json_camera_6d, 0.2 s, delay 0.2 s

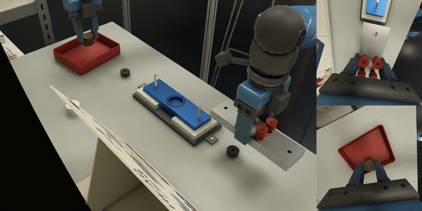R -204 -202 1007, 0 74 67, 86 -33 38, 34. L 188 46 699, -1 74 67, 76 -43 48, 56. Base. Camera 608, 1 -74 -67
{"right": {"position": [-0.204, -0.202, 1.007], "rotation": [-0.504, -0.578, 0.642, 0.864, -0.335, 0.377], "gripper": 0.034}, "left": {"position": [0.188, 0.046, 0.699], "rotation": [-0.647, -0.516, 0.560, 0.762, -0.432, 0.482], "gripper": 0.056}, "base": [0.000, 0.000, 0.000]}

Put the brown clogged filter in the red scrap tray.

{"right": {"position": [-0.211, -0.183, 1.032], "rotation": [-0.504, -0.580, 0.640, 0.864, -0.332, 0.379], "gripper": 0.030}, "left": {"position": [0.189, 0.045, 0.698], "rotation": [-0.647, -0.516, 0.561, 0.762, -0.432, 0.483], "gripper": 0.046}, "base": [0.000, 0.000, 0.000]}
